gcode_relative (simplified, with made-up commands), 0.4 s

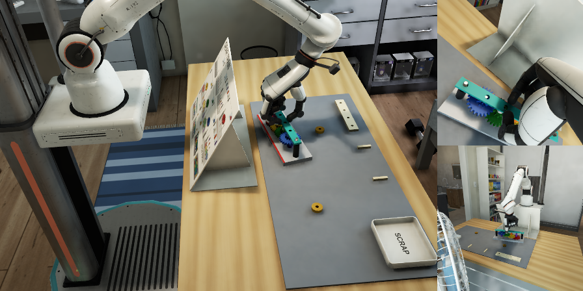R 599 -2 76, 6 -1 -100, -98 -17 -5, 6, tips 24 45 155, 26 82 157, 9 63 93, -14 60 83, -30 58 75. Base. Camera 427 -1044 842, -2 78 -63, 100 -3 -7

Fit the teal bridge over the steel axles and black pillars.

G91 G1 X0.3 Y1.1 Z-6.7 A0.0 B0.0 C0.0 S3.8
M100 (thumb) -0.4 -3.4 1.6
M100 (index) -0.6 3.0 1.8
